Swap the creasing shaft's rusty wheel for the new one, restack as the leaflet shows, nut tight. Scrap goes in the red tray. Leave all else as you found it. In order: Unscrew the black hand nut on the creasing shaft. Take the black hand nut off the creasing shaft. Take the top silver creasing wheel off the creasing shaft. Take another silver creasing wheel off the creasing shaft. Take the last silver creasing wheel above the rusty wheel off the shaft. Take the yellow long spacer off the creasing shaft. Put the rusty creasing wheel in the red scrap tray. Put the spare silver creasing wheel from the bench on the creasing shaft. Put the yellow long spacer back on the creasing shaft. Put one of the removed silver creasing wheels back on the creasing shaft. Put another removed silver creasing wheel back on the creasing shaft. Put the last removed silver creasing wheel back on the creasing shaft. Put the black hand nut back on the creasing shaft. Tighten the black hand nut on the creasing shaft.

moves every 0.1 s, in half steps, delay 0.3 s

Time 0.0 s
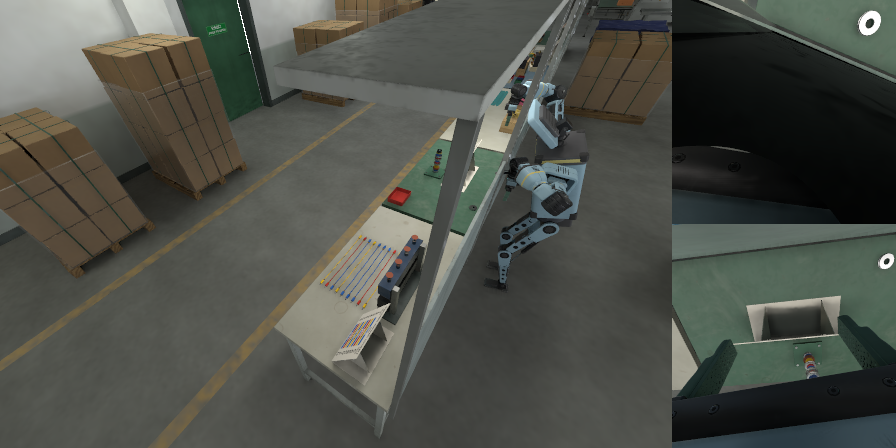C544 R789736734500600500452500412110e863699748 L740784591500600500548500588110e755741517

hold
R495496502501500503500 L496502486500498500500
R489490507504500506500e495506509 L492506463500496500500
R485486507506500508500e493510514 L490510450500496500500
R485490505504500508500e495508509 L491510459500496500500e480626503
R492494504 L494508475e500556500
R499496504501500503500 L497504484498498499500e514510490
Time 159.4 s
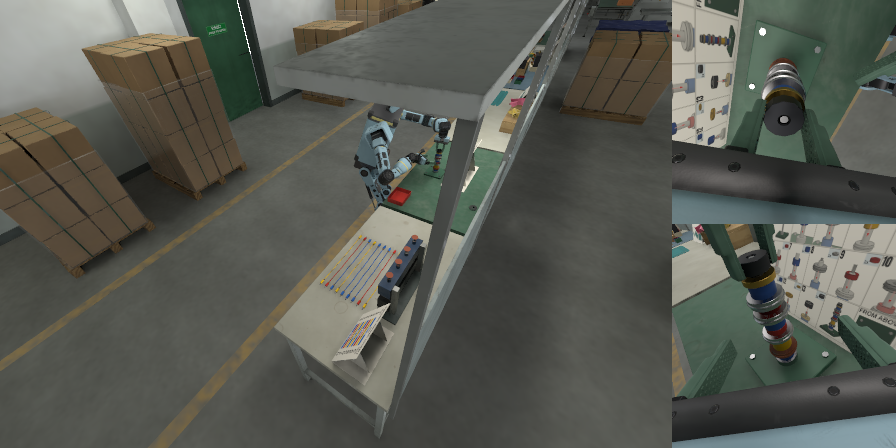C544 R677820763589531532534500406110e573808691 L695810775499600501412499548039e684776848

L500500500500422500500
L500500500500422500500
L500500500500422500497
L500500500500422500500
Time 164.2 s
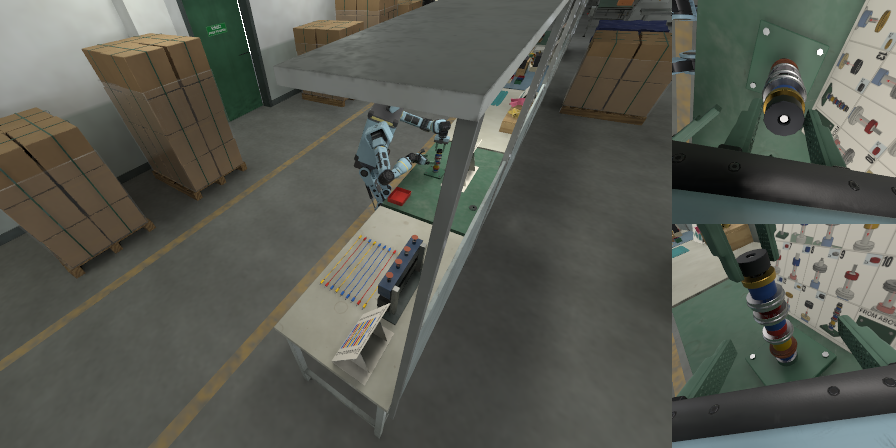C544 R677820763589531532534500406110e573808691 L694810775499600500587501450059e681784845

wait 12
L500500500500510500500
L500500500500534500500
L500500500500554500500
L500500500499560502500
L500500500499562502500
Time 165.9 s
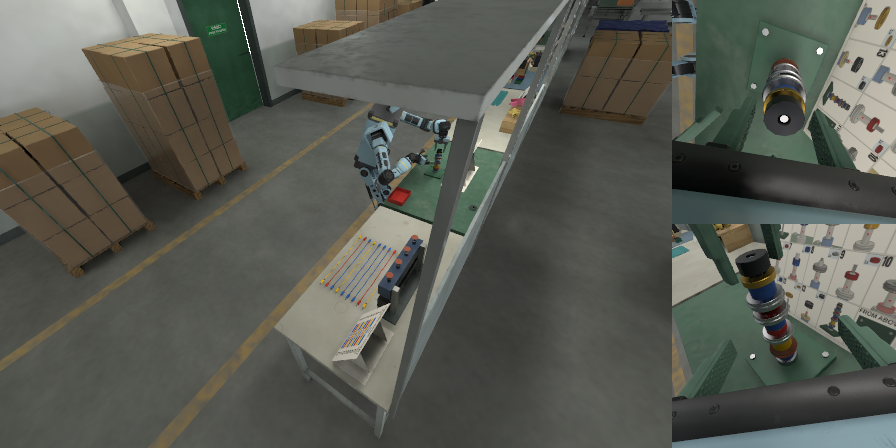C544 R677820763589531532534500406110e573808691 L694810775499600500581501441058e681784845

L500500500500562500500
L500500500500562500500
L500500500499562502500
L502500501499562502500
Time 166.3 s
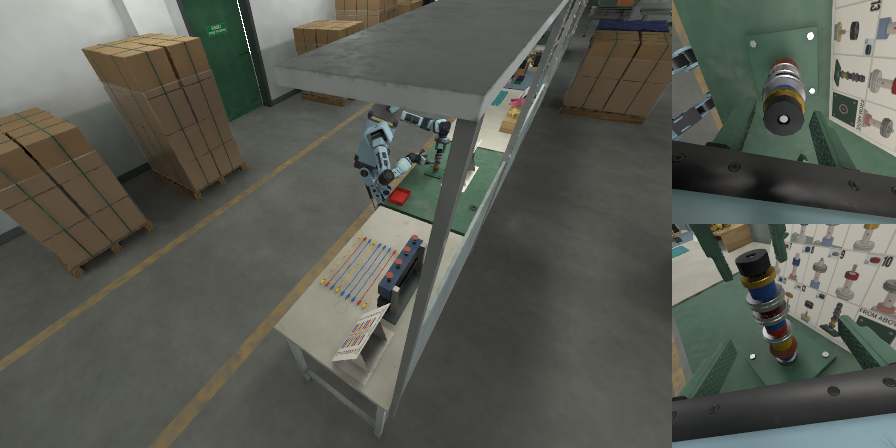C544 R677820763589531532534500406110e573808691 L694810775499600500546501411058e682782846

L500500500500562500500
L500500500500562500500
L500500500499562502500
L499500502499562502500
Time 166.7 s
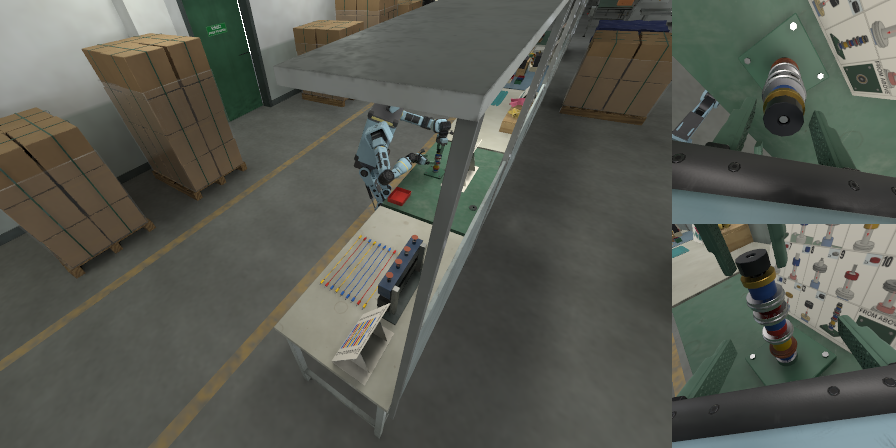C544 R677820763589531532534500406110e573808691 L695810775498600501501501400058e683780846

L499500502498562499500
L500500500498562499500
L500500500499562502500
L498500499499562502500
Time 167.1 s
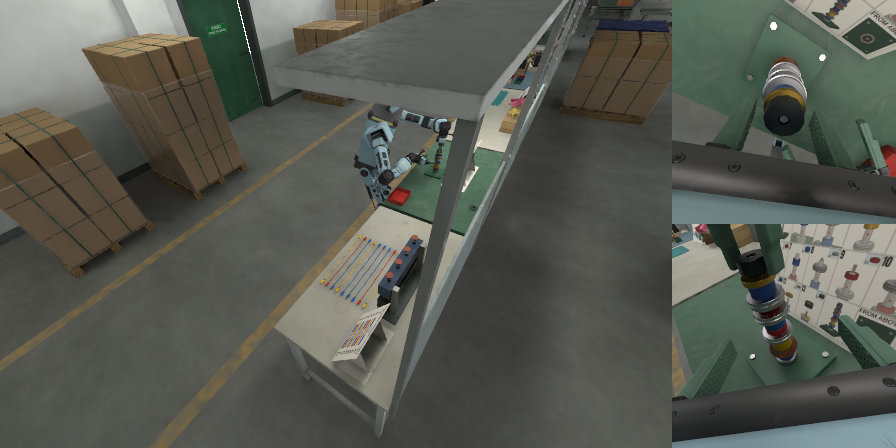C544 R677820763589531532534500406110e573808691 L694810775499600501456500410058e683779847

L500500500500562500500
L500500500500562500500
L500500500500562500500
L500500500500562500500
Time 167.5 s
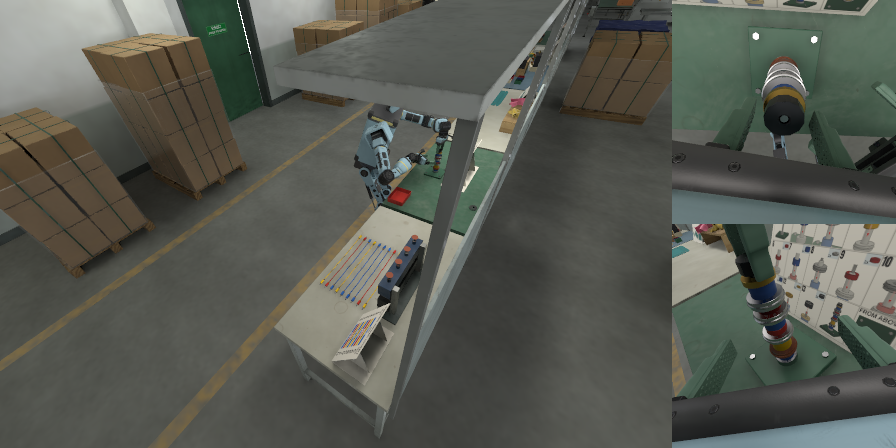C544 R677820763589531532534500406110e573808691 L694810775498600501421499439058e684778847

L500500500500562500500
L500500500499562502500
L501500498499562502500
L501500498500562500500
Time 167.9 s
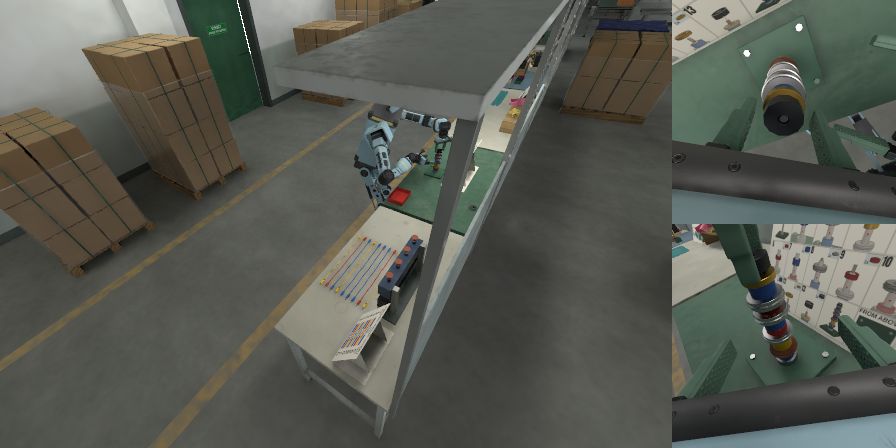C544 R677820763589531532534500406110e573808691 L694810775499600502402499481058e684776848

L500498500500562500500
L500498500500562500500
L500500500499554502500
L500502500499530502500
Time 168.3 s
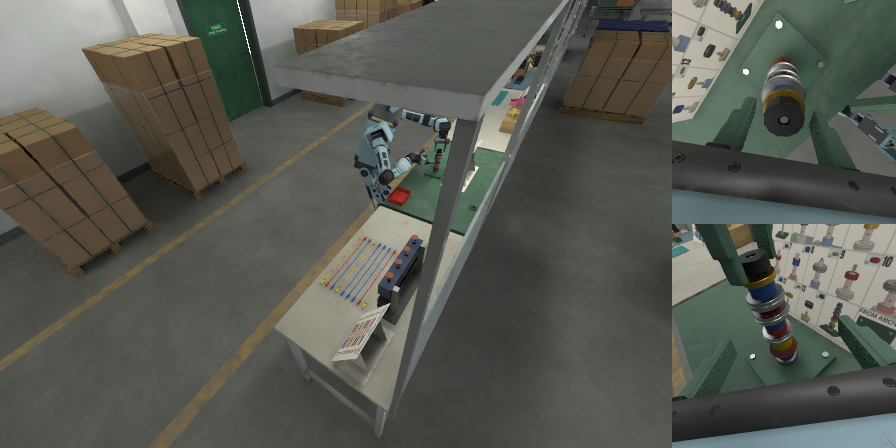C544 R677820763589531532534500406110e573808691 L695810775499600502404498527058e684775848

hold
L499500502
hold
hold
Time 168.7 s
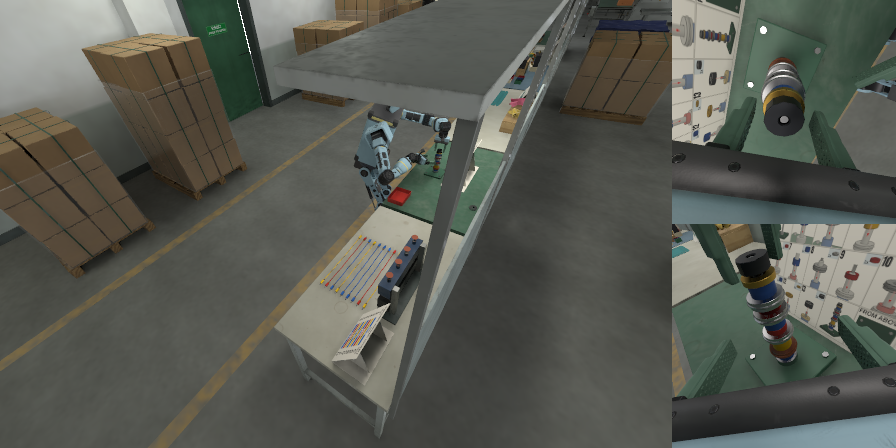C544 R677820763589531532534500406110e573808691 L695810775499600502414498550058e684774848

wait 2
L500500500500500500497
hold
L500500500500500500497
L500500500500500500497
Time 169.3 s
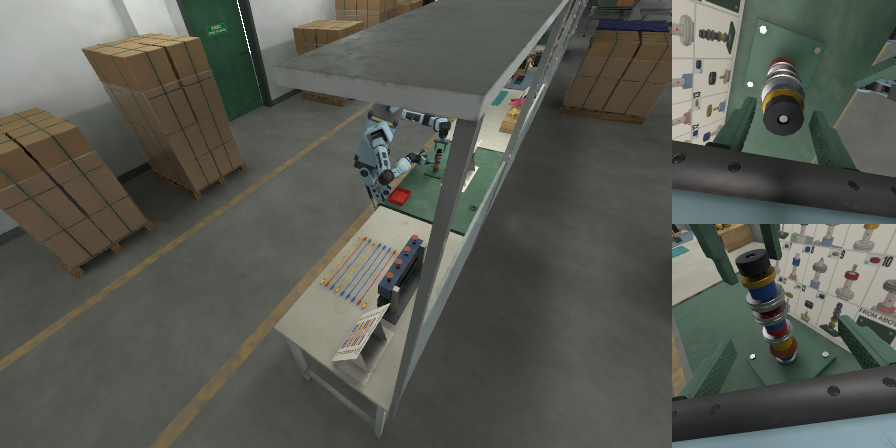C544 R677820763589531532534500406110e573808691 L695810775499600502413498550058e684774848

L500500500500500500497
L500500500500500500497
L500500500500500500497
L500500500500500500497
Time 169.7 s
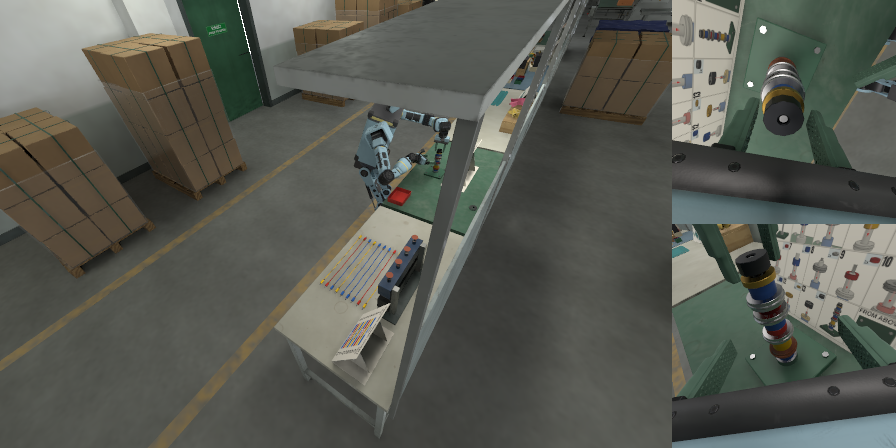C544 R677820763589531532534500406110e573808691 L695810775499600502414498550052e684774848

L500500500500500500497
L500500500500500500497
L500500500500500500497
L500500500500500500497
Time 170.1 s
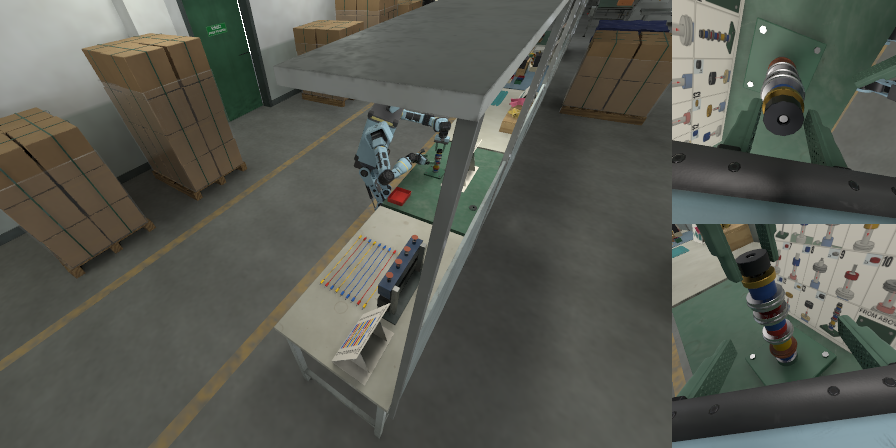C544 R677820763589531532534500406110e573808691 L695810775499600502414498550046e684774848

L500500500500500500497
L500500500500500500497
L500500500500500500497
L500500500500500500497
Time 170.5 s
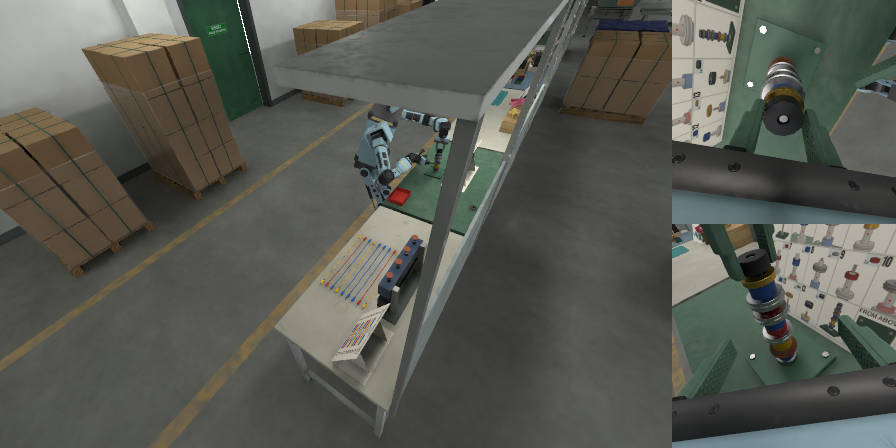C544 R677820763589531532534500406110e573808691 L695810775499600502414498550040e684774848

hold
hold
hold
L500500500500500500497
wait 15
L500500500500488500500
L500500500501456498500
L500500500501430498500
L500500500500422500500
L498500499500420500500
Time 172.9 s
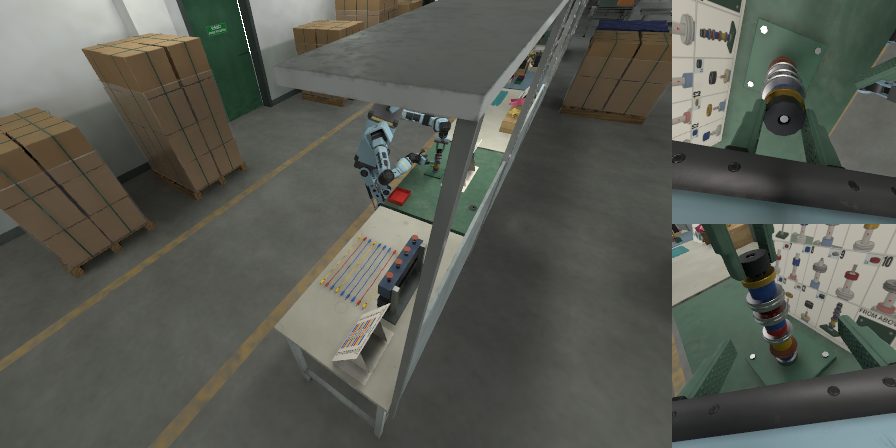C544 R677820763589531532534500406110e573808691 L695810775499600502412498547039e684775848

L500500500501420498500
L498500499500420500500
L498500499500420500500
L500500500500420500497
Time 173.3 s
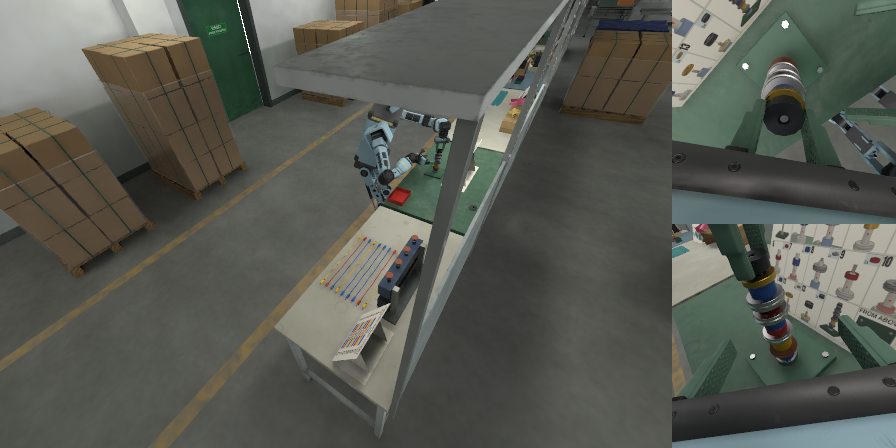C544 R677820763589531532534500406110e573808691 L695810775499600502401499487039e684777847

L500500500500418500500
L500500500502418501500
L500500500502420501500
L500500500501420498500
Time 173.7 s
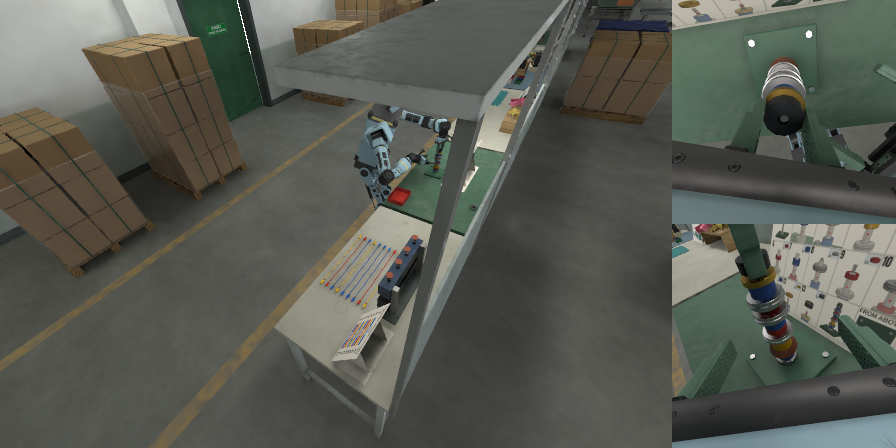C544 R677820763589531532534500406110e573808691 L694810775498600501425499433038e683780846

L500500500501420498500
L500500500501420498500
L500500500503420499500
L500500500503420499500
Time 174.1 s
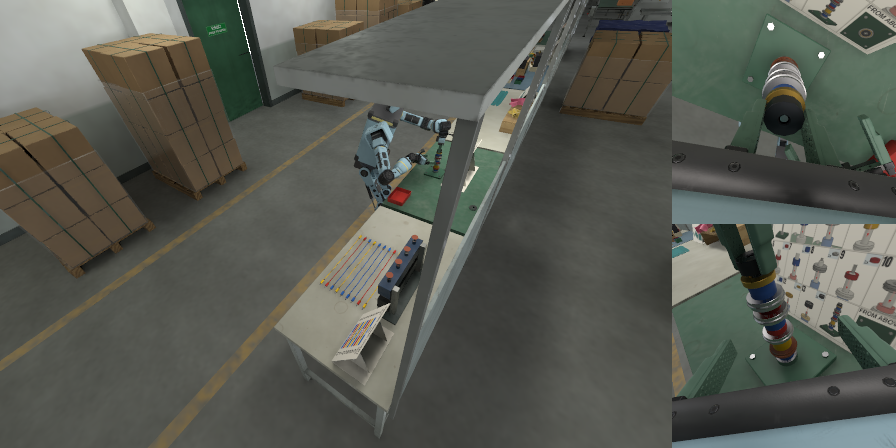C544 R677820763589531532534500406110e573808691 L694810775498600500476500403039e681783845

L500500500501420498500
L500500500503418499500
L500500500502418501500
L500500500500420500500
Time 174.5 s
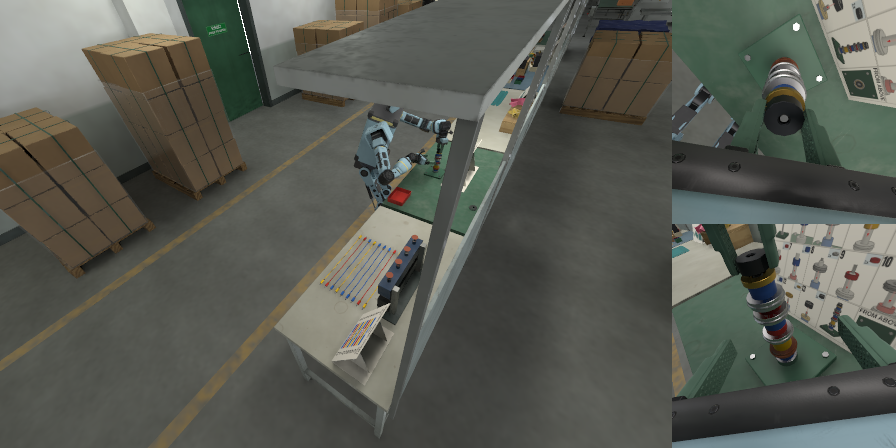C544 R677820763589531532534500406110e573808691 L694810775499600500535500406039e680785844

L500500500500432500500
L500500500502462501500
hold
hold
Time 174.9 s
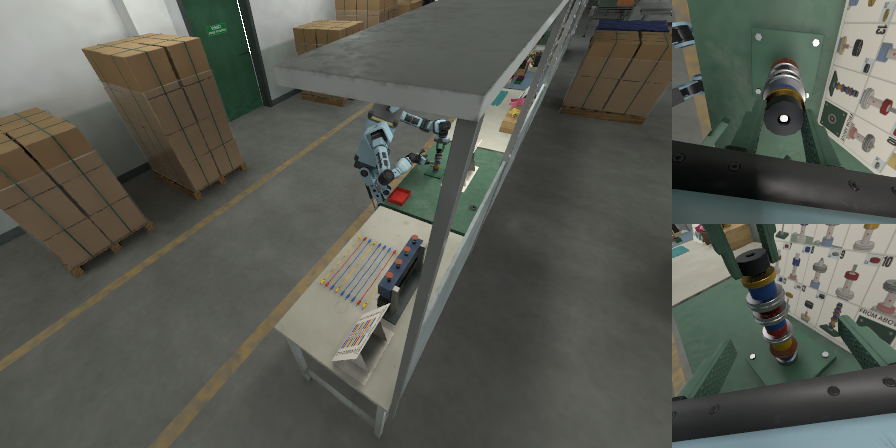C544 R677820763589531532534500406110e573808691 L694810775499600500581500441038e680785844

L500500500500500500500
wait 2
L500498500e505490504
Le507486505
L500500500e500502500
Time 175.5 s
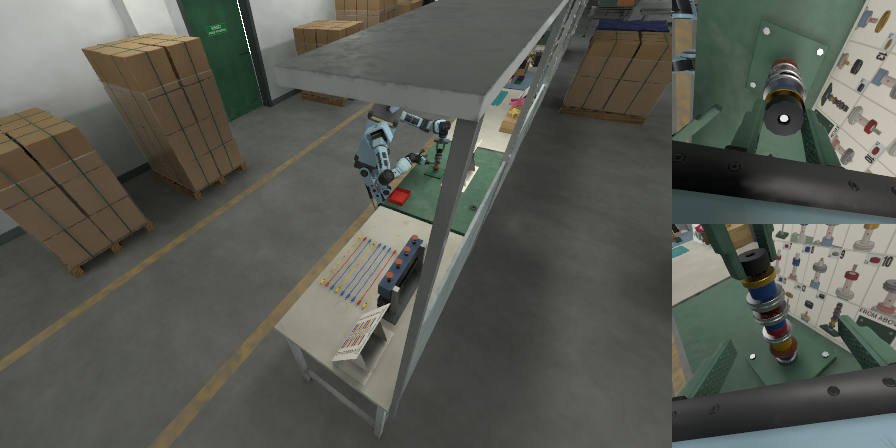C544 R677820763589531532534500406110e573808691 L694810775499600500587501450038e680785844

Le497504497
hold
hold
hold
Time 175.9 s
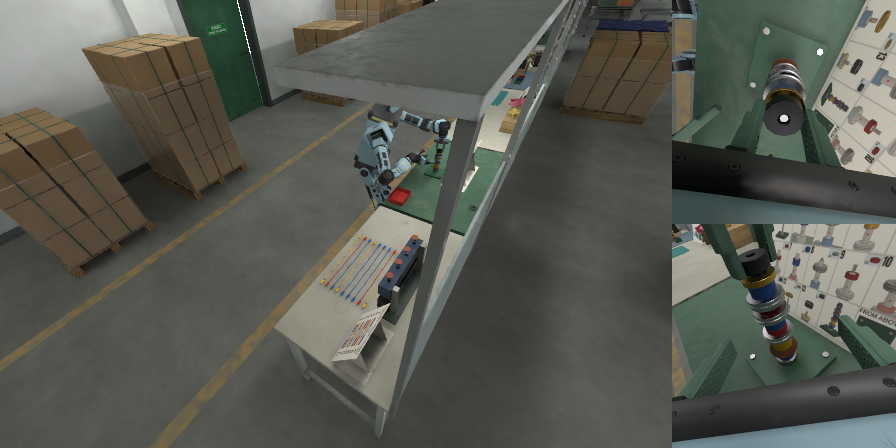C544 R677820763589531532534500406110e573808691 L694810775499600500587501450038e681785845

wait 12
L500500500500500500520
hold
hold
hold
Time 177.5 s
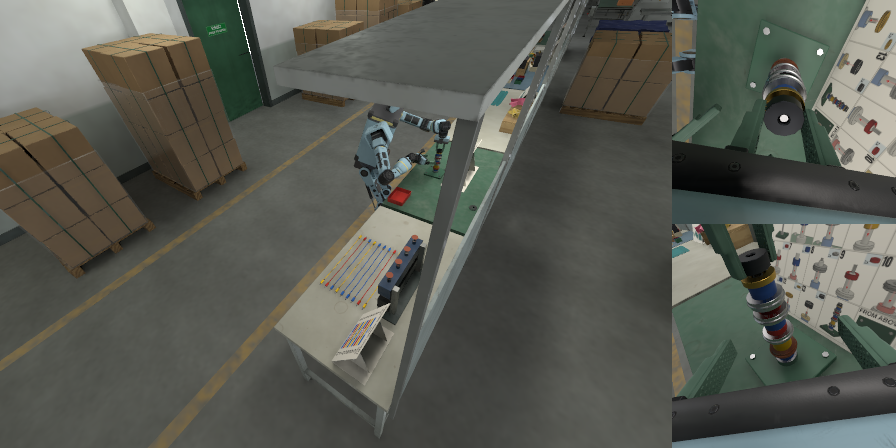C544 R677820763589531532534500406110e573808691 L694810775499600500587501450038e681784845

hold
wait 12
L500500500500510500500
L500500500500534500500
L500500500500554500500
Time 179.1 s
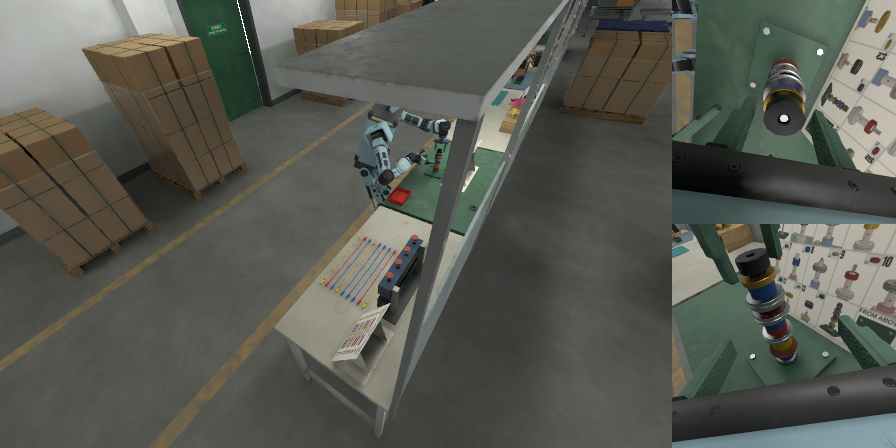C544 R677820763589531532534500406110e573808691 L694810775499600500587501450058e681784845

L500500500500560500500
L500500500499562502500
L502500501499562502500
L502500501499562502500
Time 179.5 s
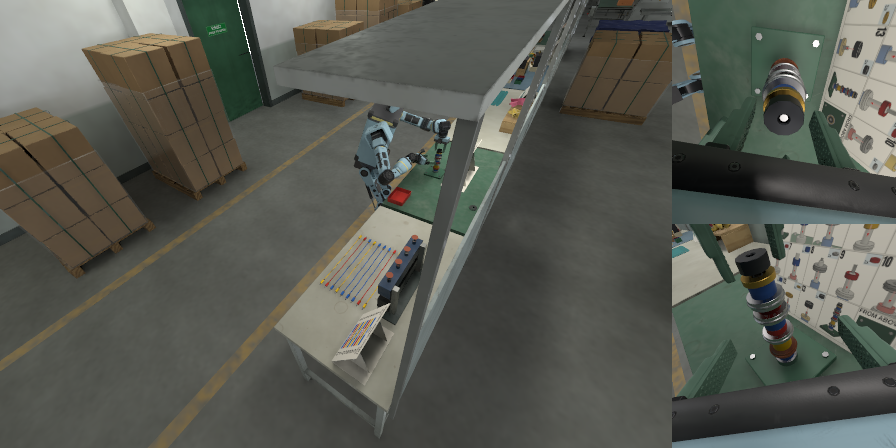C544 R677820763589531532534500406110e573808691 L694810775499600500566501424058e681783845

L500500500500562500500
L498500499500562500500
L498500499499562502500
L499500502499562502500
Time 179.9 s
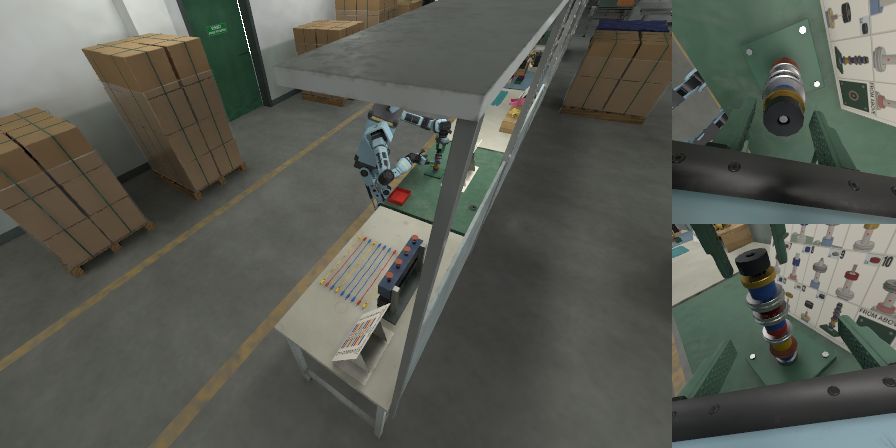C544 R677820763589531532534500406110e573808691 L695810775499600500525501403058e682781846

L501500503500562500500
L500500500498562499500
L500500500499562502500
L500500500499562502500
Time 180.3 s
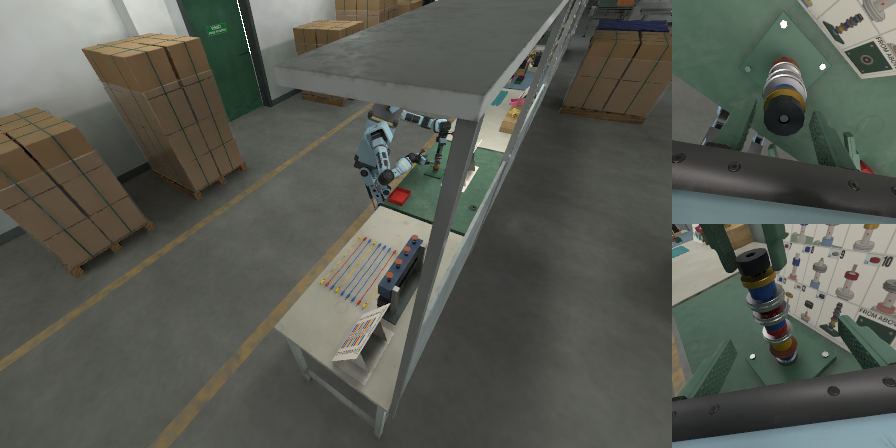C544 R677820763589531532534500406110e573808691 L694810775498600501478501402058e683780846

L500500500500562500500
L500500500500562500500
L500500500500562500500
L500500500500562500500
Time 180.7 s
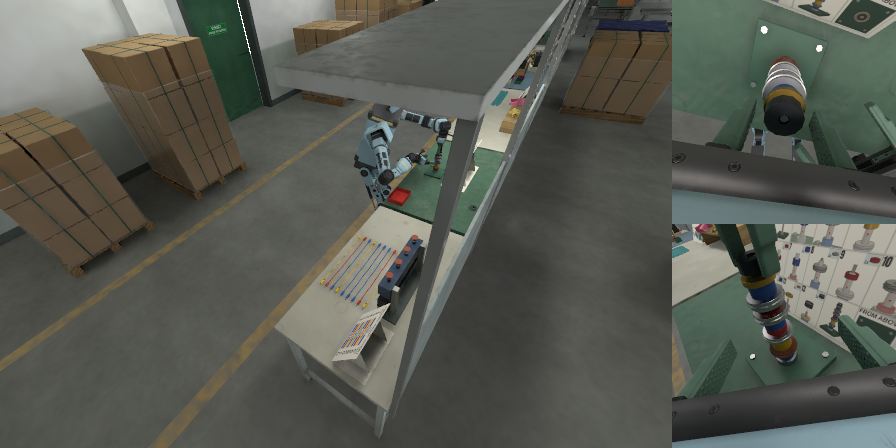C544 R677820763589531532534500406110e573808691 L694810775498600501437500422058e683778847

L500500500499562502500
L500500500499562502500
L500500500499562502500
L500500500498562499500
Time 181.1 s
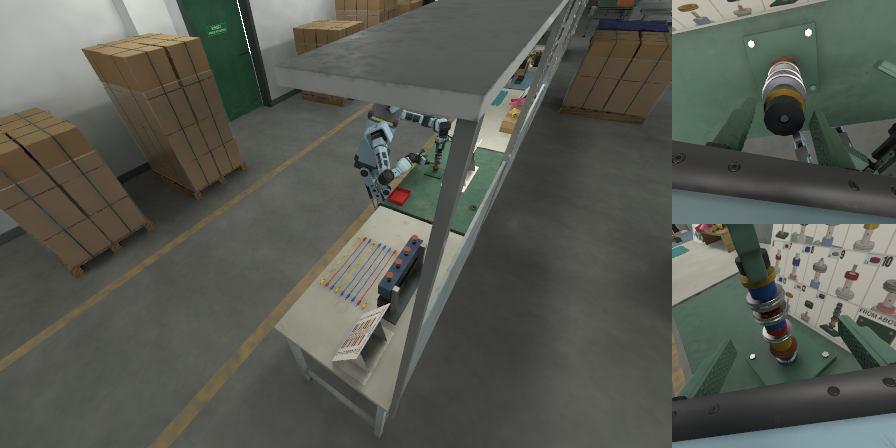C544 R677820763589531532534500406110e573808691 L695810775499600502411500454058e684777847

L500500500498562499500
L500500500500562500500
L501498498500562500500
L501500498499562502500
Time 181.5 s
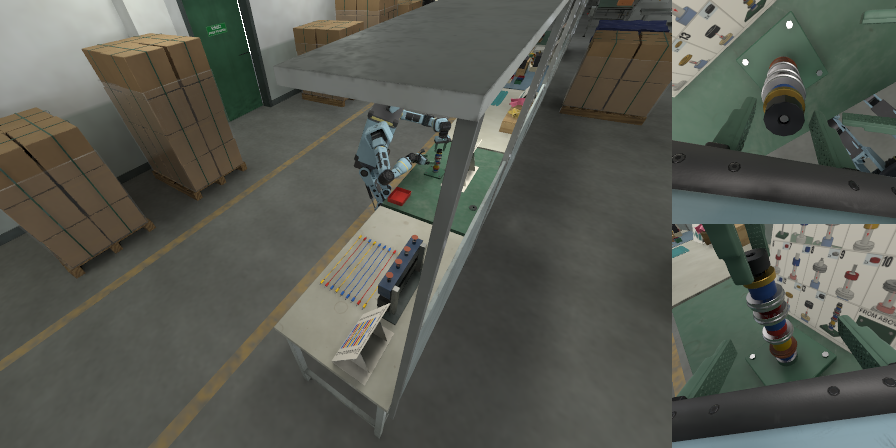C544 R677820763589531532534500406110e573808691 L695810775499600502400499504058e684776848

L500500500499554502500
L499500502500530500500
hold
hold
